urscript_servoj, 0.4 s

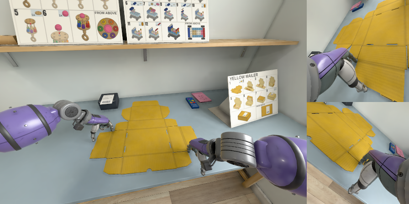R joints 68 71 -59 139 40 -72 58, 386 -208 21, -14 -3 -99, 98 16 -15, 57, tips 15 -2 125, 15 96 126, 6 43 74, -10 40 66. L joints 101 54 -82 89 84 -54 -12, 563 223 21, -11 10 -99, -70 70 15, 57, tips 15 2 124, 16 -96 126, 6 -44 74, -10 -40 66. Torso joints 362. Base. Head -6 35. Camera 193 -9 478, 81 -8 -58, -10 -100 0
servoj([1.1796, 1.2403, -1.0377, 2.4219, 0.6916, -1.2574, 1.0188]) # right
rq_move(103) # right
set_thumb([0.015, -0.002, 0.125]) # right
set_index([0.015, 0.096, 0.126]) # right
set_middle([0.006, 0.043, 0.074]) # right
set_ring([-0.010, 0.040, 0.066]) # right
servoj([1.7659, 0.9402, -1.4318, 1.5554, 1.4726, -0.9362, -0.2136]) # left
rq_move(104) # left
set_thumb([0.015, 0.002, 0.124]) # left
set_index([0.016, -0.096, 0.126]) # left
set_middle([0.006, -0.044, 0.074]) # left
set_ring([-0.010, -0.040, 0.066]) # left
set_torso([0.362])
set_base([0.000, 0.000, 0.0000])
set_head([-0.0983, 0.6190])

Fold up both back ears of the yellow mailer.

servoj([1.2263, 1.2446, -1.0101, 2.4094, 0.7874, -1.2502, 0.9402]) # right
rq_move(126) # right
set_thumb([0.015, 0.005, 0.126]) # right
set_index([0.015, 0.088, 0.127]) # right
set_middle([0.006, 0.043, 0.072]) # right
set_ring([-0.010, 0.040, 0.064]) # right
servoj([1.7868, 0.9406, -1.4129, 1.5586, 1.4985, -0.9707, -0.2435]) # left
rq_move(112) # left
set_thumb([0.015, 0.000, 0.124]) # left
set_index([0.015, -0.093, 0.126]) # left
set_base([0.000, 0.000, 0.0005])
